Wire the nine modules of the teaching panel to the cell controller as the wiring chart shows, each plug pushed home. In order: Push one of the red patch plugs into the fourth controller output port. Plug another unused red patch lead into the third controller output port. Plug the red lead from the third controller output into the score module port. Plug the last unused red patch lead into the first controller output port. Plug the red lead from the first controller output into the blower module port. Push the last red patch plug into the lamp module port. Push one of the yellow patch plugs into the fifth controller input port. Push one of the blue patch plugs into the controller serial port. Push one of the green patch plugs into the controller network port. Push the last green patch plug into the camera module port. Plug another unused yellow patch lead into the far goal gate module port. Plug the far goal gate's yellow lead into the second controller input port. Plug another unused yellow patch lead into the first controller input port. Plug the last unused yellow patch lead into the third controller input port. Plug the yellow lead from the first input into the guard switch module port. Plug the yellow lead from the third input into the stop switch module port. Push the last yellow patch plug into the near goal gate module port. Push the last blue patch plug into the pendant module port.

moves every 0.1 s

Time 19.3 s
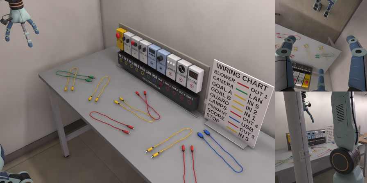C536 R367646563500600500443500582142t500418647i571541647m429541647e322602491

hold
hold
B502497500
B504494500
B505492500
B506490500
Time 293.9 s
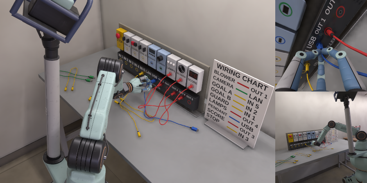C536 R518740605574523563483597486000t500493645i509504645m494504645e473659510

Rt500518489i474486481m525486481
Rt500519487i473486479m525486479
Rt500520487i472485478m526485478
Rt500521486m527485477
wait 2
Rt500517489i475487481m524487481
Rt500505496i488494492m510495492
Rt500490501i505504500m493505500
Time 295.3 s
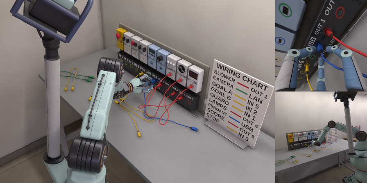C536 R519740604575523563483597486032t500476647i521512647m479512646e473658510

R499499500t500501500m501499500
R497494497i499500500m501499500
R495487494
R491479492
R487474489500501501500i499499500
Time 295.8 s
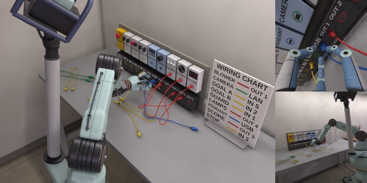C536 R515733602575523563482597486030t500477646i520512647m480512647e472653508

R485471483500504502500t500504499i494497498m505497498
R484469477500506503500t500500501i499499500m501500500
R483469475500508503500t500503499i496497498m504498498
R483469475500509504500t500499501i501500501m499501501
R484471474500509504500t500504499i496498499m503498499
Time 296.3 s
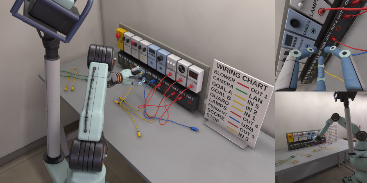C536 R507716589580527554475596489025t500479646i517510646m483510646e466637498

R486472472500510505500t500499500i501501501m498501501
R497479469499513505500t500503499i496498499m503498499
R508487467498515505500t500500501i502501501m499500501
R516493467497516505500
R520497467497516506500i501501501
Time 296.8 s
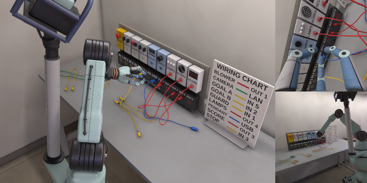C536 R509708571588536532464593494023t500480647i517510647m483510646e465627489

R521499468497516506500i501501500
R522499469497517506500
R521499470497517506500
R519498472498516506500m501500500
R518498472498516506500
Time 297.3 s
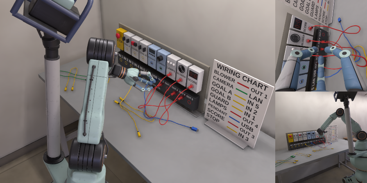C536 R520708553588547504453588503024t500480647i517510646m483510647e469623484

R517498472498516506500
R517497472499515506500i500499500
R517497473499515506500t500501499i499499500
R515498477499513506500
R512499482500511505500t500501500
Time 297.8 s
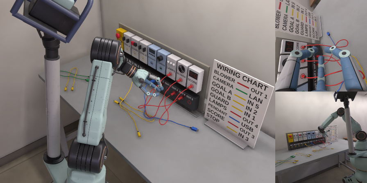C536 R529707538580557481445582515022t500481646i516509646m483510646e474621480

R509499487500509503500
R506499492499506502500
R503499496
R501500498500501500500
hold
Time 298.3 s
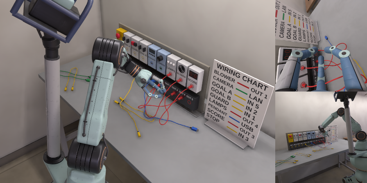C536 R531707535577559475444581519022t500481647i516509646m483510646e476621479

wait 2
B500501500
B499503500
B499506500
B498508500
B498510500
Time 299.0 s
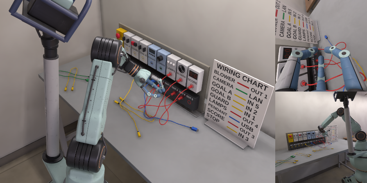C536 R529707537577559475444581519022t500481647i516509646m483510646e474621481

B497512500
B497513500
B497516500
B496518500
B496520500
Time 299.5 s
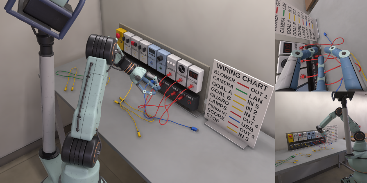C536 R523707542577559475444581519022t500481647i516509646m483510646e468621486

B495522500
B495524500
B495525500
B494527500
B494529500
